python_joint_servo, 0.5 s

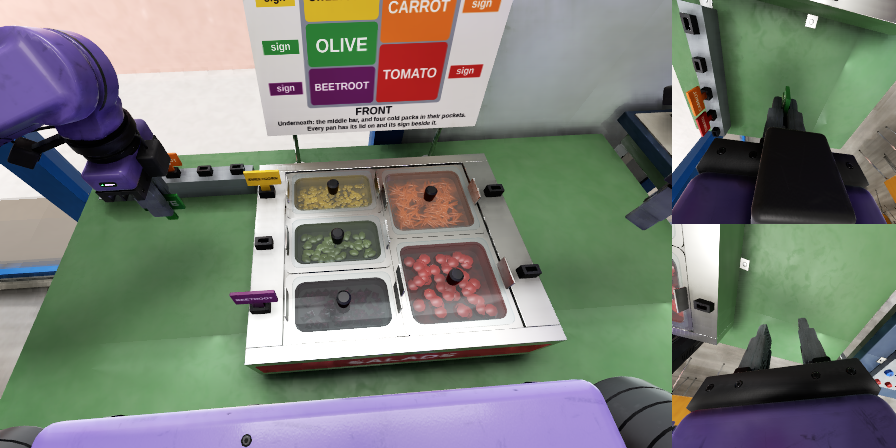R joints 122 102 84 118 30 156 -79, 338 -471 993, 0 0 -100, 50 -87 0, 40. L joints 120 65 77 122 -33 -118 6, 411 238 974, 1 0 -100, -100 -1 -1, 8. Torso joints 656. Base. Head -4 58. Camera 119 -5 1357, 53 -4 -85, -7 -100 0
right.servo_j([2.133, 1.783, 1.474, 2.064, 0.517, 2.728, -1.382])
right.gripper.move(0.040)
left.servo_j([2.090, 1.139, 1.350, 2.126, -0.571, -2.059, 0.108])
left.gripper.move(0.008)
torso.move(0.656)
base.move(0.000, 0.000, 0.000)
head.move(-0.071, 1.012)

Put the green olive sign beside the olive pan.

left.servo_j([2.100, 0.818, 1.385, 2.152, -0.560, -1.881, 0.332])
left.gripper.move(0.000)
head.move(-0.071, 1.010)
